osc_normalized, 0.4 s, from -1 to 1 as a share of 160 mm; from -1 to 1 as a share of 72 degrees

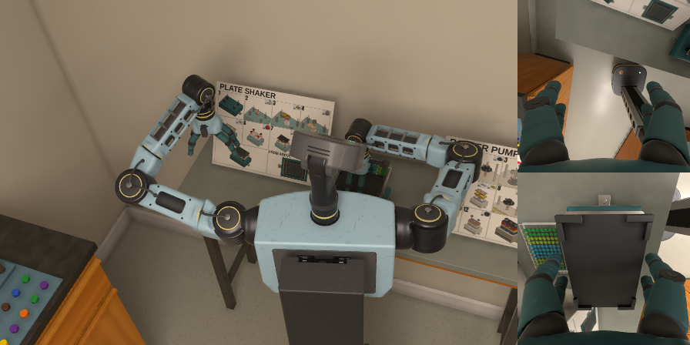R 449 -70 109, 0 0 -100, -96 26 0, 112, tips 19 -64 131, 19 65 131, -19 65 131, -19 -64 131. L 379 347 344, 0 0 -100, 0 -100 0, 112, tips 19 66 131, 19 -66 131, -19 -66 131, -19 66 131. Base. Camera -830 -96 1638, 64 17 -75, 12 -99 -12

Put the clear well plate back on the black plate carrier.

[0.007, -0.001, 0.066, 0.000, 0.000, 0.000, -1.00, 0.000, 0.000, 0.000, 0.000, -0.011, 0.001, 0.000, -0.012, 0.000, 0.000, 0.000, 0.000, 0.000, 0.000, 0.000, 0.000, 0.000, 0.000, -1.00, 0.000, 0.000, 0.000, 0.000, 0.000, 0.000, 0.000, 0.000, 0.000, 0.000, 0.000, 0.000, 0.000, 0.000, 0.000]
